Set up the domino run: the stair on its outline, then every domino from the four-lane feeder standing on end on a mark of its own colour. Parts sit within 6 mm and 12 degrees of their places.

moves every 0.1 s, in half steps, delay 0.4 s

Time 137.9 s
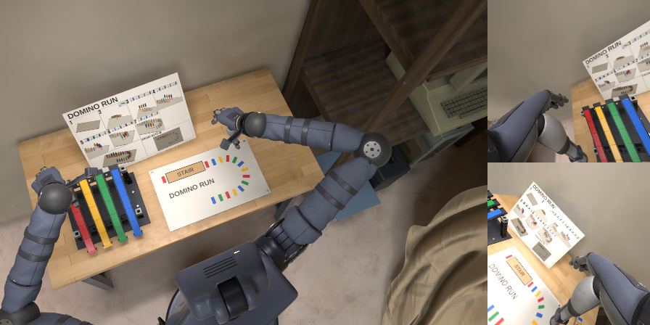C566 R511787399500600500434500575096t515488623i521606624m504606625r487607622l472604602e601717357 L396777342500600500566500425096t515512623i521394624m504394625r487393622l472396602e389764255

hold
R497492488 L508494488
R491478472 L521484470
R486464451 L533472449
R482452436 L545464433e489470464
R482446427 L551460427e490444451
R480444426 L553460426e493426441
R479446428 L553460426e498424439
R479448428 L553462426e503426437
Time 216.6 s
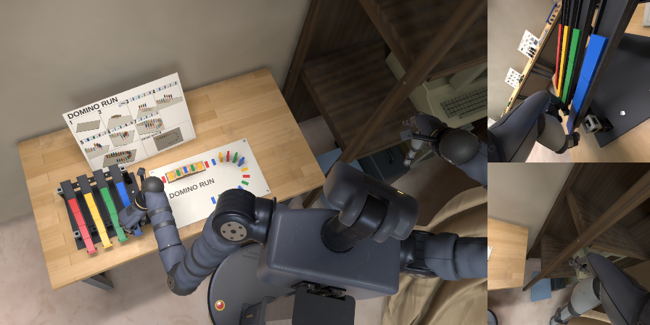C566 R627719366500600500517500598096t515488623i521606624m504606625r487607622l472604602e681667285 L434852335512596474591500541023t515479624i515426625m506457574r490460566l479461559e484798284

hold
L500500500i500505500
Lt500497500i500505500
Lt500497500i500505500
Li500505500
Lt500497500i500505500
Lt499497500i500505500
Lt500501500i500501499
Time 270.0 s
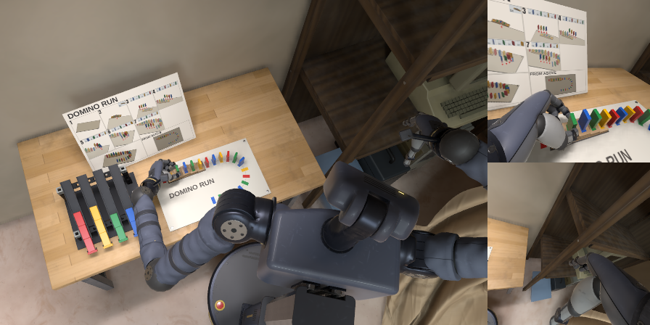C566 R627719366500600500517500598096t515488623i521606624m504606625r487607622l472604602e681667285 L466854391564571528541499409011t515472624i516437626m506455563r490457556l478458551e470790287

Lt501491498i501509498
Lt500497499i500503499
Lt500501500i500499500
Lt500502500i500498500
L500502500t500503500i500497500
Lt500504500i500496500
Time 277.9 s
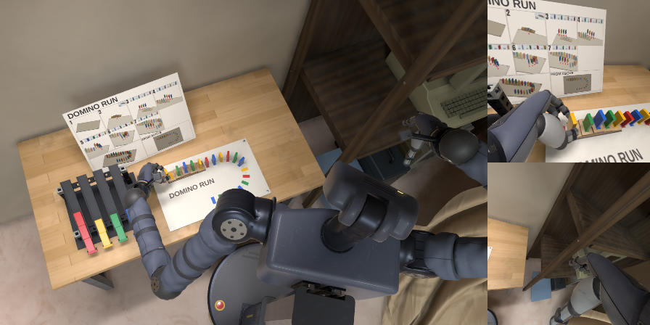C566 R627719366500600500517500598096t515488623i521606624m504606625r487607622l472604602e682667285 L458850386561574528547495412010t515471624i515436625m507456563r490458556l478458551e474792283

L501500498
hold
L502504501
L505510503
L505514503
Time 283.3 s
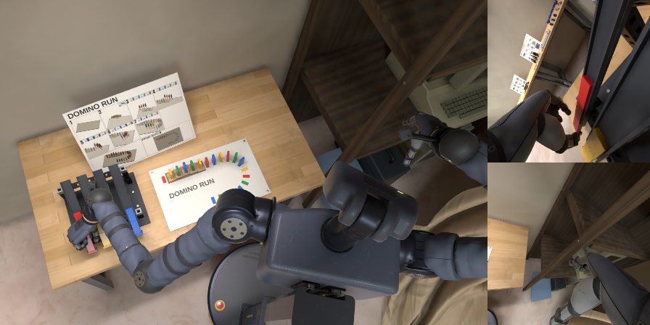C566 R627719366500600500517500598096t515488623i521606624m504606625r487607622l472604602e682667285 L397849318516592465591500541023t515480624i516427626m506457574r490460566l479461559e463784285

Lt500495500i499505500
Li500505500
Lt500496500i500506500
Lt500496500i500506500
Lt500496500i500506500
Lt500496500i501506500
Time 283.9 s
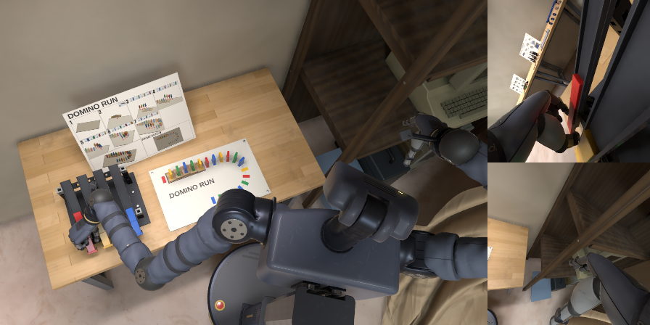C566 R627719366500600500517500598096t515488623i521606624m504606625r487607622l472604602e681667285 L397852319516592465591500541019t515476624i515429626m506457574r490460566l479461559e463785286

Lt500496500i500501499
Lt500497499i500506498
Lt500493498i501510497m500500498r500500498l500500499
Lt501489497i502514496m500500497r500500497l501500497
L501496498m500500497
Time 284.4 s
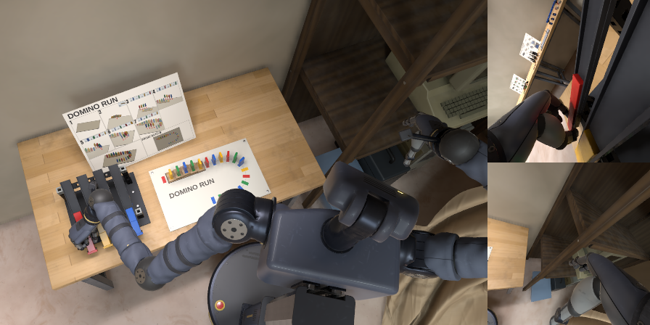C566 R627719366500600500517500598096t515488623i521606624m504606625r487607622l472604602e681667285 L397851319516592465591500541011t515472625i515435626m506457574r490460566l479461559e463785286

L504488495m500500497r500500497l501499497
L509476491505506498500i502512497m500500497r500500497
L514462485512516494500m500500497l500500498
L529450490519524493500m500500497r499500497l500500498
L549442504525530490500
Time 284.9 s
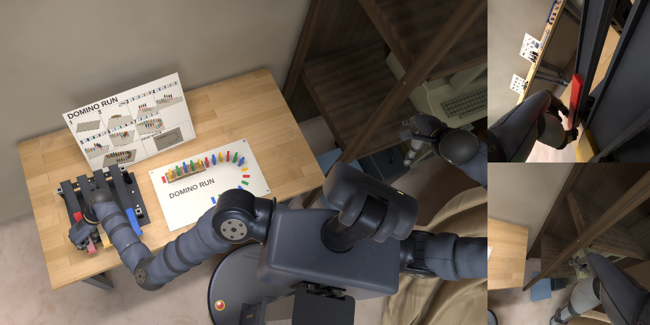C566 R627719366500600500517500598096t515488623i521606624m504606625r487607622l472604602e681667285 L397851319516592465591500541010t515471624i515437625m506456571r490460563l479461557e463784285

L565448527528536489500m500500497r500499497l500499498
L575458547529538490500
L578470564530536488500m500500497r500499498l500499498e532494465
L577480575528536487500e523498480
L572490581528536487500e520506492
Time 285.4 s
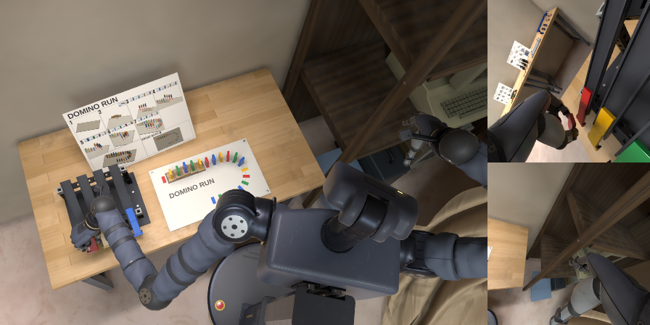C566 R627719366500600500517500598096t515488623i521606624m504606625r487607622l472604602e681667285 L405839318516596477597489521010t515471624i515437626m506456567r490460559l479460553e471780268

L568496586531536486500m500499499r500499499l500499499e515512501
L564502588531536486500e510514507
L561506589530538488500e505516513
L558510592530536488500e499518520
L555516593530536488500
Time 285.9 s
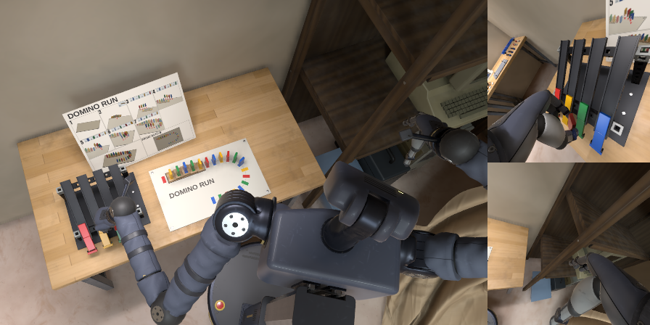C566 R628719366500600500517500598096t515488623i521606624m504606625r487607622l472604602e681667285 L426833338521598497596479482010t515471624i515437626m506456564r490459557l478459551e478780263

L550524595530536488500
L545532595530536488500
L538542587530536488500
L532554577530538488500
L522558557530538488500
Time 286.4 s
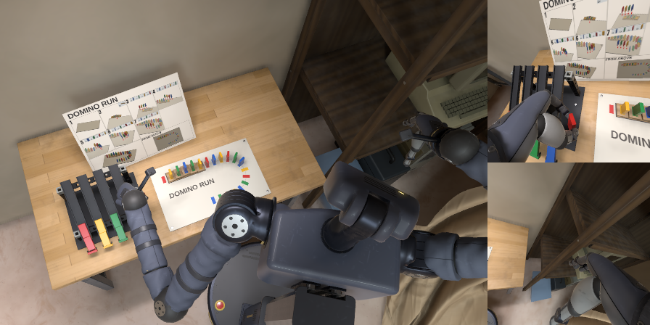C566 R628719366500600500517500598096t515488623i521606624m504606625r487607622l472604602e681667285 L443835363534593514581479445011t515471624i515437626m506455563r490458556l478458551e477785269

L510558536529536490500
L500550518527530491500
L497536505521522492500
L499518502513514495500
L500506500
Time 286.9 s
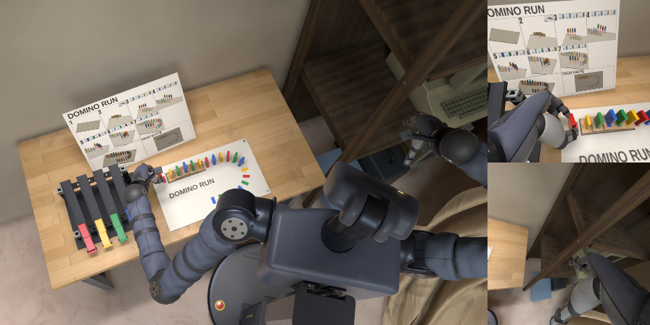C566 R628719366500600500517500598096t515488623i521606624m504606625r487607622l472604602e682667285 L452846382550584522557488418011t515471624i515437626m506455563r490458556l478458551e473789279

hold
hold
L504512502499498502500
L506524505
L505522504497500501500
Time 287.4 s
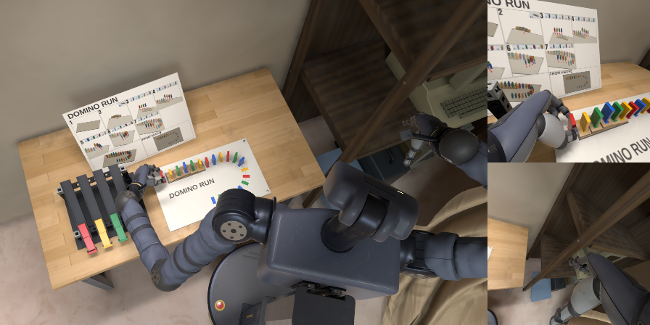C566 R627719366500600500517500598096t515488623i521606624m504606625r487607622l472604602e681667285 L452853384559577525540499409011t515471624i515437626m506455563r490458556l478458551e473793286

L501516503
hold
hold
hold
hold
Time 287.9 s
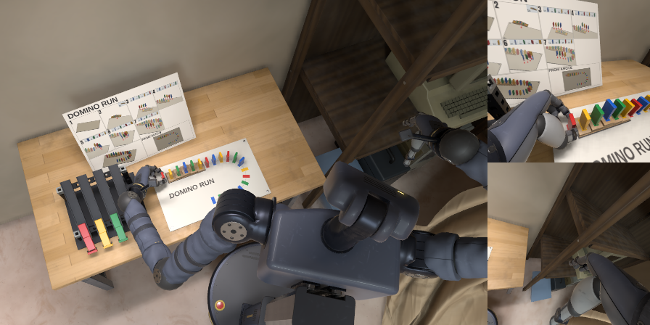C566 R627719366500600500517500598096t515488623i521606624m504606625r487607622l472604602e681667285 L453857385558577525541499409011t515471624i515437626m506455563r490458556l478458551e474794288

Lt500494499i501506499
Lt500499500i500499500
Lt500502500i500499500
Lt500503500i500498500
Lt500504500i500497500
Lt500507500i500491500m500500502r500501502l500501501
Lt499505500m500501507r500502506l501502505
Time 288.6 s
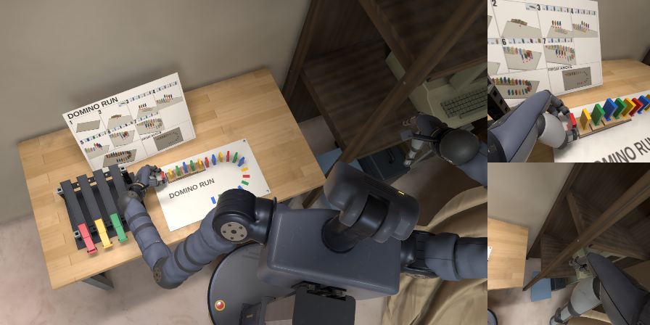C566 R628719366500600500517500598096t515488623i521606624m504606625r487607622l472604602e681667285 L453858385558578525541499409012t516472625i516435626m506455563r490458556l478458551e474794288

Lm500502508r500501505l500501504
Li499499500m500501507l501502504
Lm500500505r500500502l500501504
L500496500r500500502l501501504
L500486500r500500502l500500503
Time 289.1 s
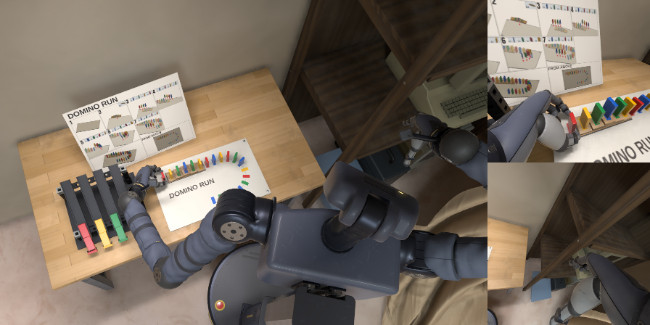C566 R627719366500600500517500598096t515488623i521606624m504606625r487607622l472604602e681667285 L453858385558578525541498409023t516479625i516427626m506456567r490460560l478460554e474794288

L500470500r500500502
L500452500r500500502
L501442485497496501500r500500502
L503440457492488503500
L502446435484476506500
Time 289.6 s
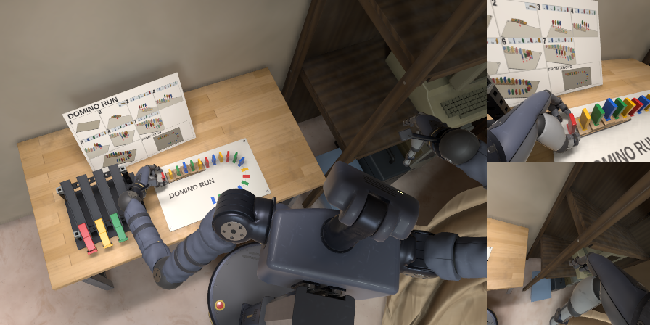C566 R627719366500600500517500598096t515488623i521606624m504606625r487607622l472604602e681667285 L453856385558578525541498409024t515480625i515426626m506457574r490459563l479461559e473793287

L501456423476466508500e519452414
L497466419471458510500e535466426
L489472417467454513500e548482441
L481478420465450512500
L472484420465448512500
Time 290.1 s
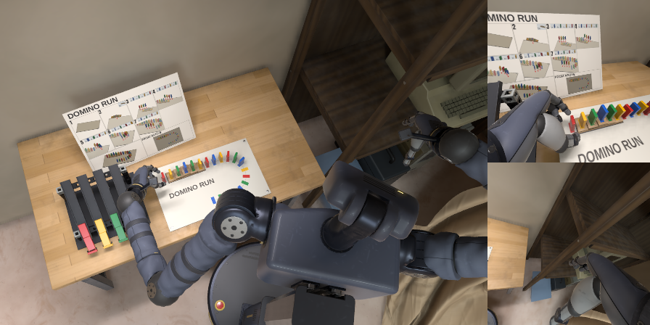C566 R627719366500600500517500598096t515488623i521606624m504606625r487607622l472604602e681667285 L453842375551582524553492415024t515480625i515426626m506457574r490459566l478461559e474783269

L465490421463450513500
L459494423463450513500
L452498428463450513500
L447504435463450513500
L442508441463450513500
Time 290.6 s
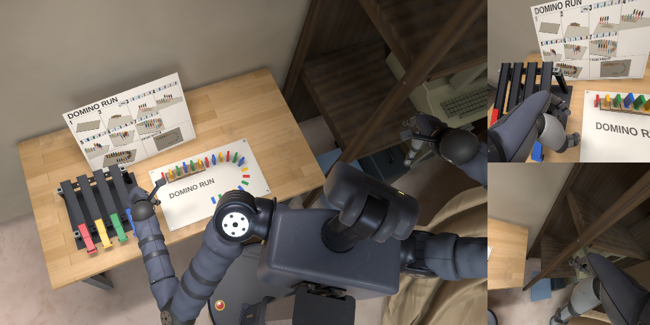C566 R628719366500600500517500598096t515488623i521606624m504606625r487607622l472604602e681667285 L447835352531594516585480452024t515480625i515426626m506457574r490459566l478461559e486781258

L436512445464450511500
L430518451464452511500
L427524458465454512500e449514555
L426532469471462510500
L426542478477472507500
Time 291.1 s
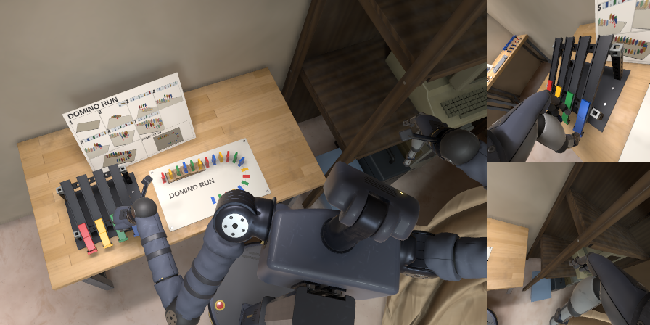C566 R628719366500600500517500598096t515488623i521606624m504606625r487607622l472604602e682667285 L432835333515599495599485503024t515480625i515426626m506457574r490459566l478461559e484785264

L443550488485482504500
L469552501
L488544507
L497530507500500500500
L500516504
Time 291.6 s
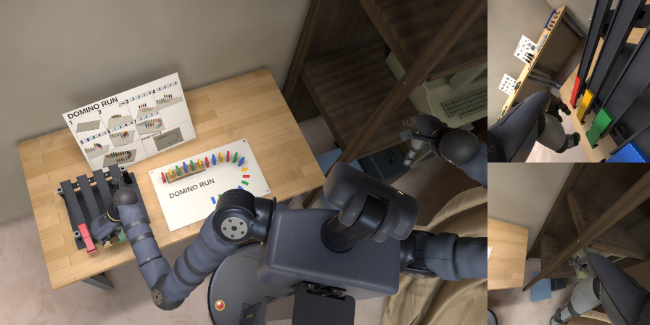C566 R627719366500600500517500598096t515488623i521606624m504606625r487607622l472604602e682667285 L413843323512596474592499539024t515480625i515426626m506457574r490459566l478461559e473789278

hold
hold
L500500500
hold
Lt500494500i500507500
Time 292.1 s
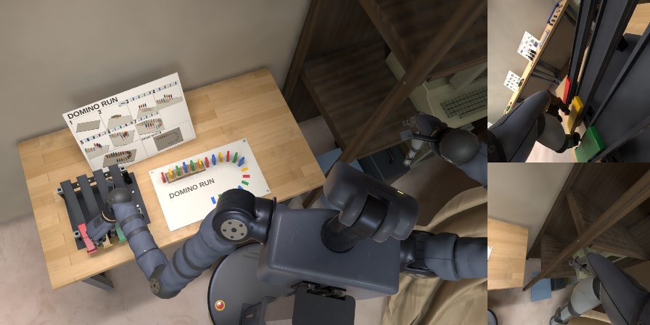C566 R628719366500600500517500598096t515488623i521606624m504606625r487607622l472604602e681667285 L410852324512596473591500541024t515480625i515426626m506457574r490459566l478461559e473791282

hold
Lt500494500i500508500
Lt500495500i501508500
Lt500495500i501508500
Lt499495500i500503499
Lt500498499i501507498
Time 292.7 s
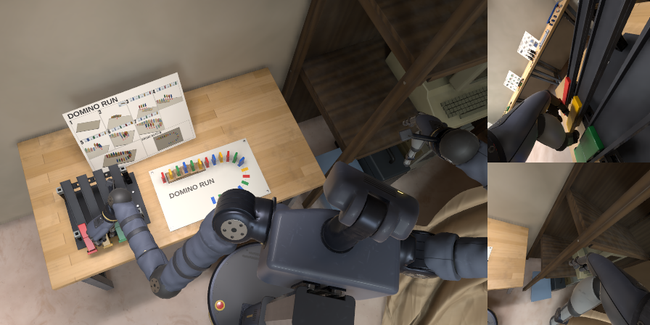C566 R627719366500600500517500598096t515488623i521606624m504606625r487607622l472604602e681667285 L410852324512596473591500541015t515474625i515433626m506457574r490459566l478461559e473791282

Lt500494498i501511497m500500499r500500499l500500499
Lt501490497i502515496m500500497r500500497l501500497
Lt501488497i502516496
L503496499m500500497r500500497l501499497
L504490497m500500497r500500497l501499498
L510480494504500502500m500500497l500500498
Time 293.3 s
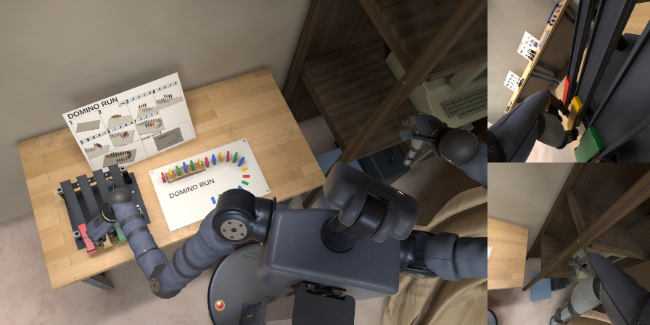C566 R627719366500600500517500598096t515488623i521606624m504606625r487607622l472604602e681667285 L410852324512596473591500541010t515471624i515436626m506456573r490459565l478461559e473791282

L519466489511500505500m500500497r499500497l500500498e518490462
L535458497519500507500e531492455
L555460515521500508500i502514495m500500497r500499497l500499498e539502465
L576470536518500509500
L590482557518500509500m500500497r500499498l500499498
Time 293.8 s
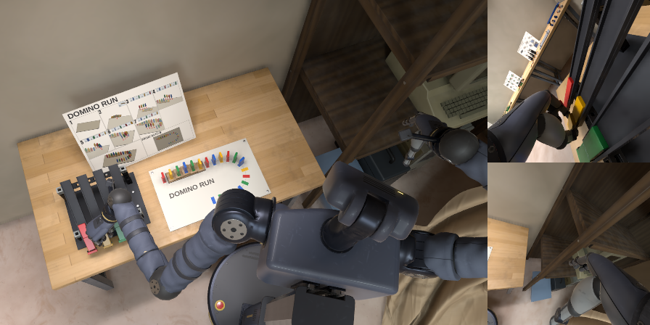C566 R627719366500600500517500598096t515488623i521606624m504606625r487607622l472604602e681667285 L411849323511596475591500540010t515472625i515437627m507456569r491460560l479460555e475790277

L599494567519500507500
L600500568519500507500e526516506
L602502569518500509500i502513496m500499498r500499499l500499499e509506504
L602502564516500508500e502506510
L603506563519500507500e509514518
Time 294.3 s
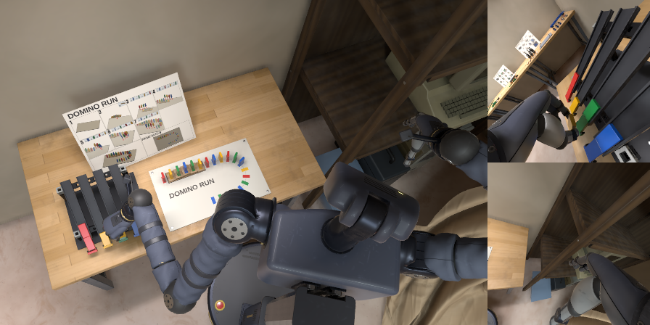C566 R627719366500600500517500598096t515488623i521606624m504606625r487607622l472604602e681667285 L429841332503600493592500540010t515472625i515438626m507456565r490459557l478459552e488794273

L603506563519500507500e507516523
L606506562519500507500e520524532
L607506560519500507500e539532534
L608508556519500507500e552534536
L608508556519500507500e557530538
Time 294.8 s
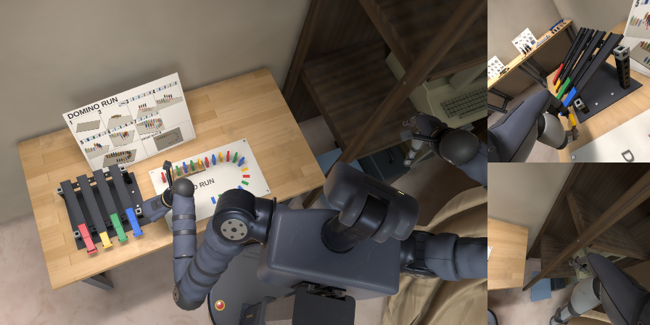C566 R627719366500600500517500598096t515488623i521606624m504606625r487607622l472604602e681667285 L457842351495599510591501541011t515472625i515438626m507455562r490458556l478458551e490797276

L609508554519500507500e561528540
L609506554519502507500e561524540
L610508553518502509500e562520541
L611508551518500509500e565516545
L611510551519500507500e547516554
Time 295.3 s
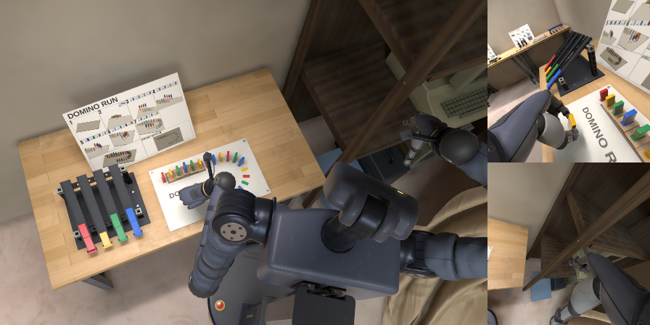C566 R628719366500600500517500598096t515488623i521606624m504606625r487607622l472604602e681667285 L486843367487595528591500541011t515472625i515438626m507455562r490458556l478458551e504805287

L610512553519500507500e527514568
L602516551519500507500e519512576
L589520549519502507500e517508575
L567526545517502506500e515504565
L541532540517500506500e514500549
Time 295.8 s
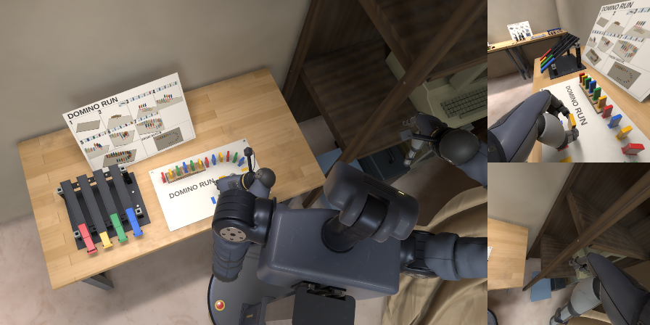C566 R628719366500600500517500598096t515488623i521606624m504606625r487607622l472604602e681667285 L514845381481589542591501541011t515472625i515438626m507455562r490458556l478458551e517810297

L520532532519500507500
L505524522519502507500
L499514511513502504500
L496506503
hold
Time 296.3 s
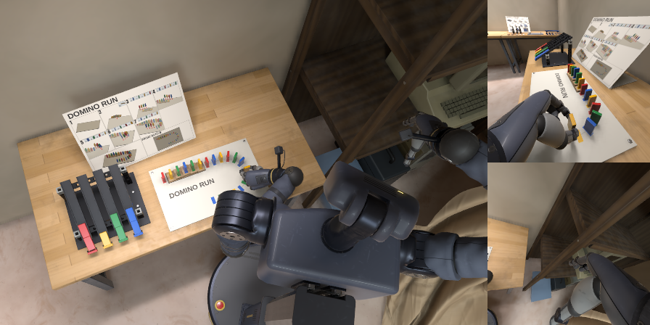C566 R628719366500600500517500598096t515488623i521606624m504606625r487607622l472604602e681667285 L535851395473577558591501541011t515472625i515438626m507455562r490458556l478458551e523811317

hold
hold
L493508505494500495500
L489518510487500489500
L492518507491500491500
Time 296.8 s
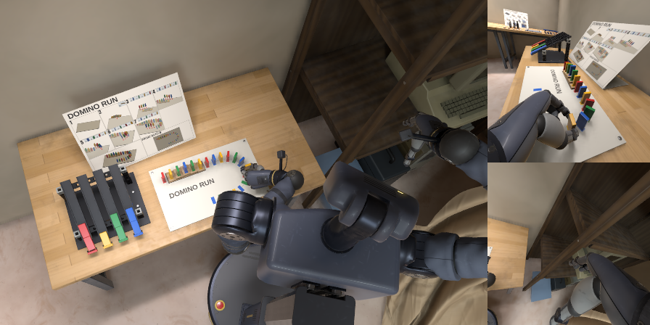C566 R627719366500600500517500598096t515488623i521606624m504606625r487607622l472604602e681667285 L535854398472571565592500540011t515472625i515438626m507455562r490458556l478458551e523811317

L496514503
L500508500
hold
hold
hold
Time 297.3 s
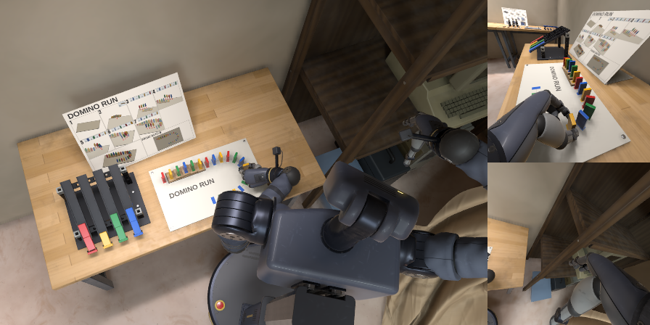C566 R627719366500600500517500598096t515488623i521606624m504606625r487607622l472604602e681667285 L533858399476576560591497540011t515472625i515438626m507455562r490458556l478458551e522811318

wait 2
Lt500493498i501506498
Lt499500500i500501500
Lt500501500i500498500
Lt501503500i500497500
Lt501503500i500496500
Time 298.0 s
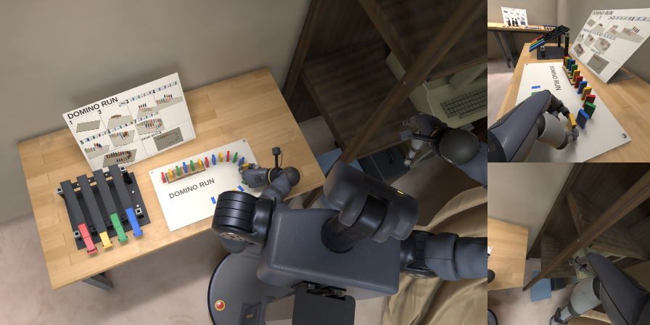C566 R627719366500600500517500598096t515488623i521606624m504606625r487607622l472604602e681667285 L534858399476576560591497540011t515472625i515438626m507455562r490458556l478458551e522811318

Lt500507500i499491500m500500502r500501502l500501501
Lt500505500i500491500m500503504r500502506l501503503
L500500500i500494499m500502508r500500505l500501504
Lm500501507r500501503l500501503
Lm499500506r500500502l500501505
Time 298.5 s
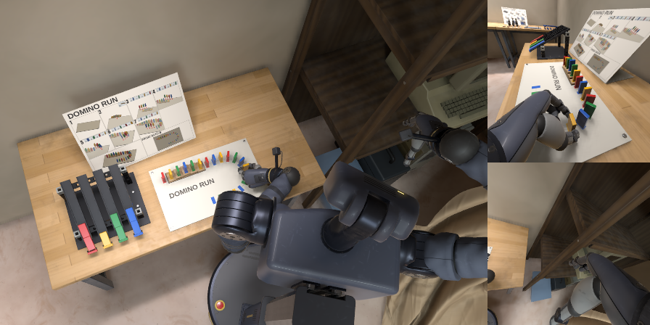C566 R627719366500600500517500598096t515488623i521606624m504606625r487607622l472604602e681667285 L534858399476576560591497540017t516476625i515434626m507455562r490458556l478458551e522811318

L502496496t499500500m499499504
L503488490i500501500r500500502l501500504
L502478481i500501500r500500502l501500502
L499468471m500500501r500500502
L477466460495500497500r500500502
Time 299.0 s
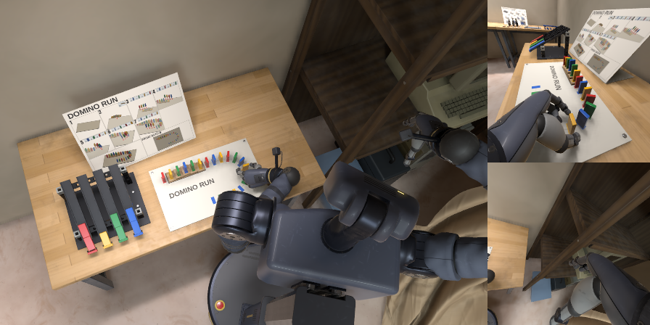C566 R628719366500600500517500598096t515488623i521606624m504606625r487607622l472604602e681667285 L534858399476576560591497540024t516480625i515426625m506457572r490460562l478461557e522811318

L447468453487500494500e450500461
L421472447481500493500e432496456
L405476443479500492500e425488449
L395480441479500492500e421482442
L393482440479500492500
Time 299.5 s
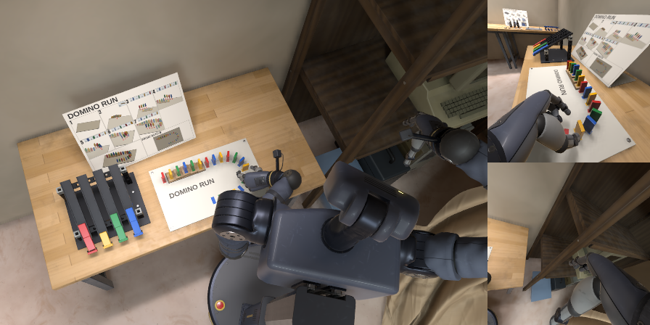C566 R628719366500600500517500598096t515488623i521606624m504606625r487607622l472604602e681667285 L531851391477578558591497540024t515480625i515426625m506457574r490460565l479461559e516811309

L393484442479498492500e446472432
L393484442479498492500e467470426
L391486441481500493500e472468429
L390488443481500493500
L390490443479500492500
